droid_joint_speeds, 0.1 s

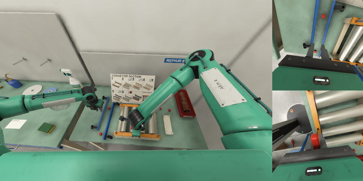R joints 92 6 -128 124 -111 58 -140, 320 -6 1038, 0 0 -100, 99 -12 0, 15. L joints 70 58 -98 113 69 -71 55, 485 289 1032, 1 -1 -100, -7 -100 1, 24. Torso joints 885. Base. Camera 133 2 1673, 65 -1 -76, -1 -100 0

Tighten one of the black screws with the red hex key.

[-0.05, -0.01, -0.04, -0.05, -0.06, -0.02, 0.00, 1.00, 0.00, 0.01, 0.00, 0.00, 0.00, 0.00, 0.00, 0.78, 0.000, 0.000, 0.000, 0.00]
